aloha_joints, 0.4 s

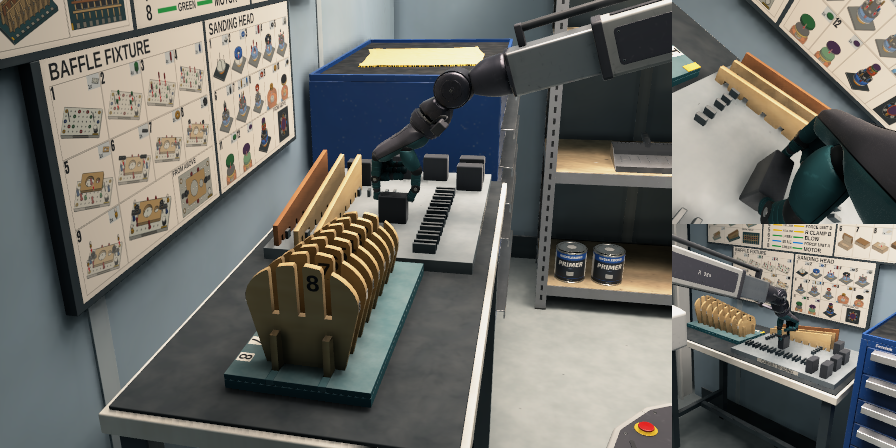R joints 9 73 122 3 -36 -5, 732 -84 77, 0 0 -100, 99 -10 0, 28, tips 15 13 122, 15 77 123, 6 34 83, -8 31 75, -17 31 66. Torso joints 687. Base. Camera 625 1204 518, 16 -92 -36, -99 -15 -4
[0.153, 1.278, 0.122, 0.055, -0.631, -0.083, 0.30, 0.015, 0.013, 0.122, 0.015, 0.077, 0.123, 0.006, 0.034, 0.083, -0.008, 0.031, 0.075, -0.017, 0.031, 0.066, 0.687, 0.000, 0.000, 0.000]

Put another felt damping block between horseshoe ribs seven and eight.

[0.150, 1.308, 0.117, 0.050, -0.662, -0.075, 0.13, 0.016, 0.029, 0.119, 0.016, 0.060, 0.121, 0.006, 0.032, 0.077, -0.008, 0.029, 0.069, -0.015, 0.030, 0.060, 0.687, 0.000, 0.000, 0.000]
